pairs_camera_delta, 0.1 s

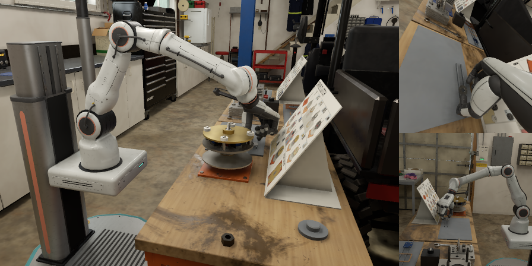R 211 38 1117, 0 94 35, 71 -25 66, 24, tips 24 35 155, 24 98 156, 9 62 105, -14 57 94, -30 56 84. Base. Camera 419, 1 -94 -33

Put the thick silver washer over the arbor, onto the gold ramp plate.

position x=+0 y=+3 z=+2 rotation rx=+0.0 ry=-0.3 rz=-0.1 thumb thumb_x=+0 thumb_y=+0 thumb_z=+0 index index_x=+0 index_y=+0 index_z=+0 middle middle_x=+0 middle_y=+0 middle_z=+0 ring ring_x=+0 ring_y=+0 ring_z=+0 little little_x=+0 little_y=+0 little_z=+0 | base forward=+0 left=+0 turn_left=+0.0
